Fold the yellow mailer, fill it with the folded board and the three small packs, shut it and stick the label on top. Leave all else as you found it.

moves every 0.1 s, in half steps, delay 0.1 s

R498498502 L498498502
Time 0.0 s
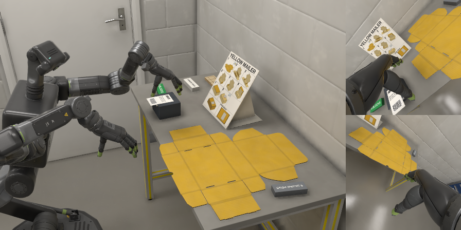C531 R447702529500600500599500512096t515488623i521606624m504606625r487607622l472604602e365659471 L488703638500600500401500488096t515512623i521394624m504394625r487393622l472396602e430710679

R496494502 L496492502
R496482500e500488498 L496482500e495488494
R494468501500500498500e498474496 L494468501500500498500e491476489
R494458501e496456498 L494454501e485462487
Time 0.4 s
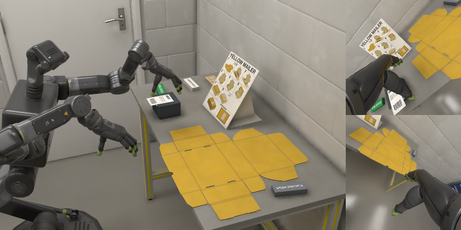C531 R446700529500600500599500512096t515488623i521606624m504606625r487607622l472604602e365659471 L487701638500600500401500488096t515512623i521394624m504394625r487393622l472396602e430709679

R494450503500500498500e496446500 L494448503500500498500e483454488
R496442502e496440504 L496442502e485448485
R498444502e496440504 L498446502e485448485
R498450502e496442502 L498450502e485450487
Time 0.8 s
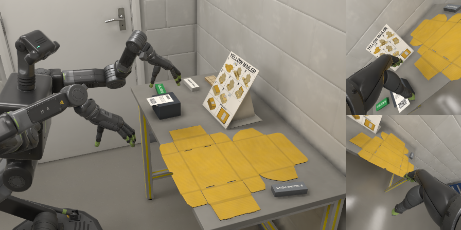C531 R446689529501600500599499512096t515488623i521606624m504606625r487607622l472604602e364649471 L487690638501600500401501488096t515512623i521394624m504394625r487393622l472396602e427700676

R498454500e496444502 L498456502e483454492
R498454502e496444502 L498454502e483452492
R498452502e496444504 L498454502e485452491
R498454502e496446502 L498456502e485454491
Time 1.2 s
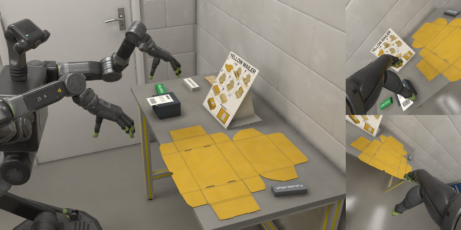C531 R446680529501600500599499512096t515488623i521606624m504606625r487607622l472604602e363637472 L487681638501600500401501488096t515512623i521394624m504394625r487393622l472396602e423690674

R498456502e496448502 L498458500e487454491
R500456502e498448502 L498458500e487454491
R498456502e498448502 L498456502e487454491
R498454502e498448502 L498456502e489454491
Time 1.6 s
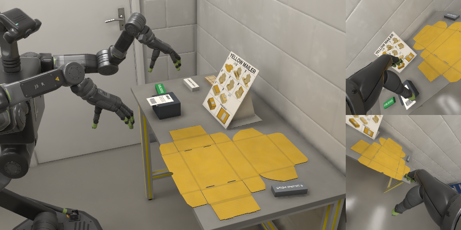C531 R446672529501600500599499512096t515488623i521606624m504606625r487607622l472604602e363626473 L487673638501600500401501488096t515512623i521394624m504394625r487393622l472396602e421680672

R498454502e498448502 L500456502e489454491
R500454502e498448504 L500454502e489452489
R500456502e500450502 L498456504e491456491
R498456502e500452502 L498458502e491456491
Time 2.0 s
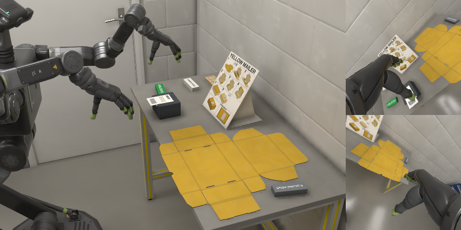C531 R446663529501600500599499512096t515488623i521606624m504606625r487607622l472604602e362616473 L487664638501600500401501488096t515512623i521394624m504394625r487393622l472396602e418670671

R498456502500500500500e500452502 L498458502500500500500e491456491
R498456502e500452502 L500458502e493456489
R500462502e502454500 L500464502e493462489
R500468502500500500500e504458500 L498470502500500500500e493468491
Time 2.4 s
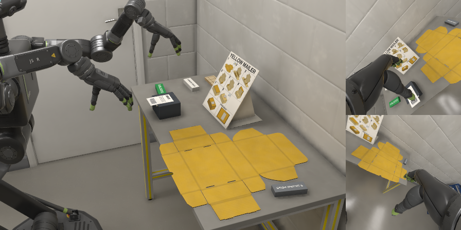C531 R446655529501600500599499512096t515488623i521606624m504606625r487607622l472604602e363606474 L487656638501600500401501488096t515512623i521394624m504394625r487393622l472396602e417662669

R498480502 L498482502
R498492502
hold
R498496502500500500500
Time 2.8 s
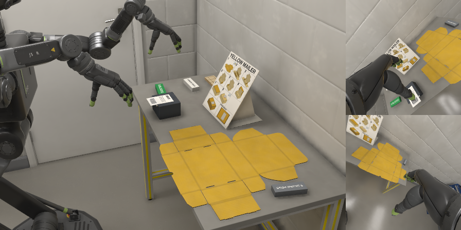C531 R447652529500600500599500512096t515488623i521606624m504606625r487607622l472604602e363600474 L488654638500600500401500488096t515512623i521394624m504394625r487393622l472396602e416658668

R496494502
hold
hold
B502496501
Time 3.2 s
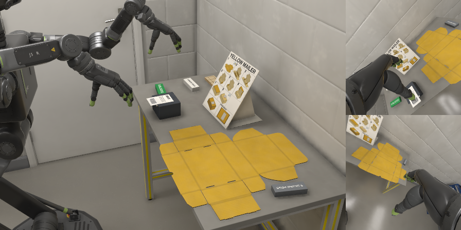C531 R447652529500600500599500512096t515488623i521606624m504606625r487607622l472604602e363600474 L488653638501600500401501488096t515512623i521394624m504394625r487393622l472396602e416658668

B505489504
B510480507
L503500494500500502500 B515471510
B519463512
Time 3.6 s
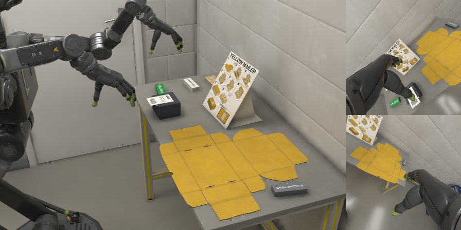C531 R450651526500600499599500513096t515488623i521606624m504606625r487607622l472604602e367600470 L490653636501600500401501486096t515512623i521394624m504394625r487393622l472396602e418658664

B523456515
B526450517
B527447518
B529444519
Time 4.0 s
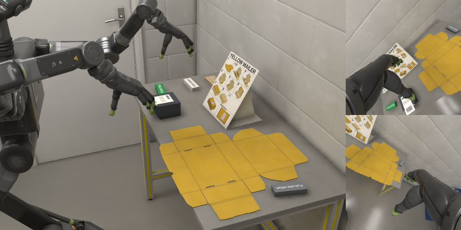C531 R467652512500600500598500518096t515488623i521606624m504606625r487607622l472604602e384600454 L501653623500600500402500482096t515512623i521394624m504394625r487393622l472396602e427658650

B530443520
B530443520
B528445519
B527448518
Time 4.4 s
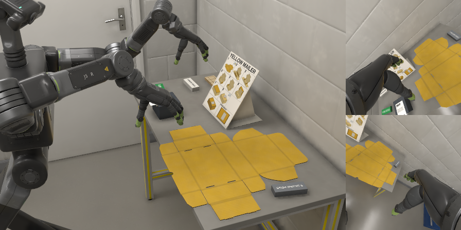C531 R488652496500600500597500524096t515488623i521606624m504606625r487607622l472604602e408600434 L516654610500600500403500476096t515512623i521394624m504394625r487393622l472396602e439658633

B524453516
B522458514
B517466512
B513474509
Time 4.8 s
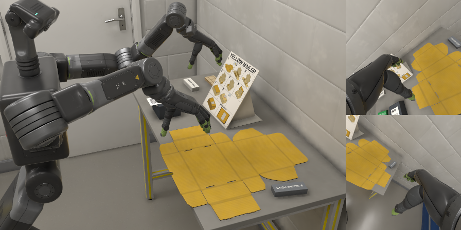C531 R505652485500600500596500528096t515488623i521606624m504606625r487607622l472604602e430600419 L528654600500600500404500471096t515512623i521394624m504394625r487393622l472396602e450658618

B509482506
B505491503
hold
hold
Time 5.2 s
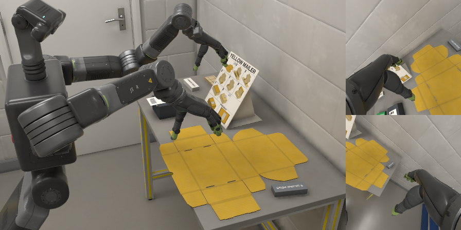C531 R511652482500600500595500530096t515488623i521606624m504606625r487607622l472604602e438600413 L531654597500600500405500470096t515512623i521394624m504394625r487393622l472396602e455658613

hold
hold
hold
hold
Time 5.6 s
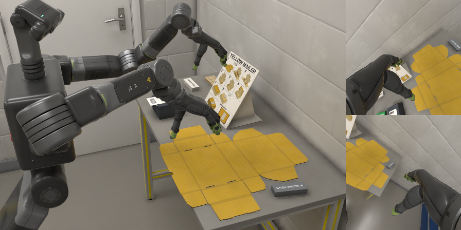C531 R510652482500600500595500530096t515488623i521606624m504606625r487607622l472604602e439600413 L531653597500600500405500470096t515512623i521394624m504394625r487393622l472396602e455658613

hold
hold
hold
hold
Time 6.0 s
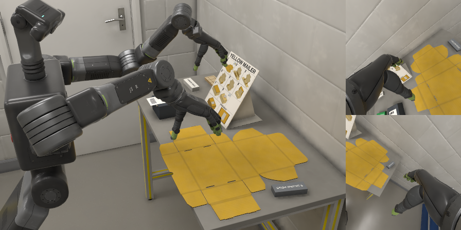C531 R511652482500600500595500530096t515488623i521606624m504606625r487607622l472604602e439600413 L531653597500600500405500470096t515512623i521394624m504394625r487393622l472396602e455658613

hold
Rt509505502i500504498m500501500
Rt540529500i501512494m500511498r500505499l500501499
Rt558560485i504528483m500527493r498515494l497504497
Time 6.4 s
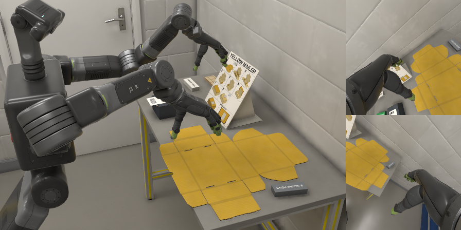C531 R511652482500600500595500530096t522491624i521607624m504607625r487607622l472604602e439600413 L531654597500600500405500470096t515512623i521394624m504394625r487393622l472396602e455658613

Rt545582464i505535474m500534486r497523488l493512491
Rt503584454i504527477m501527485r496525484l490517485
Rt482557466i502512487m501514489r497516489l491515485
Rt480529481m500510491r498512490
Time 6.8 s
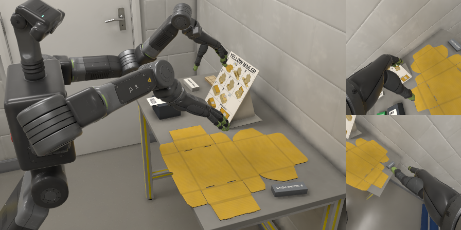C531 R511652482500600500595500530040t573587584i526640602m504645610r484635607l464616593e439600413 L531653597500600500405500470096t515512623i521394624m504394625r487393622l472396602e455658613

Rt490508496i501503496m500507493r499508492
Rt495503500
R498498500
R502504498
